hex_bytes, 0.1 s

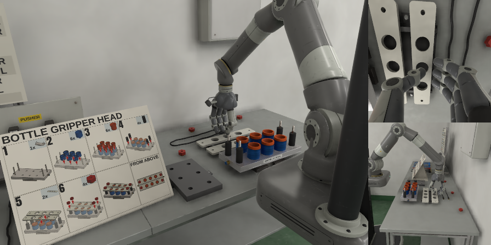R 165 472 1145, 0 100 1, -47 -1 88, 15, tips 0 -21 175, 30 17 178, 0 17 178, -30 17 178. Base. Camera 524, -1 36 93, 100 4 0

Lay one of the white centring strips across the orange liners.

80F80F82B7D97F97FFF1980082A7F38007EA7F68007EC7F98007EC7F9800800800
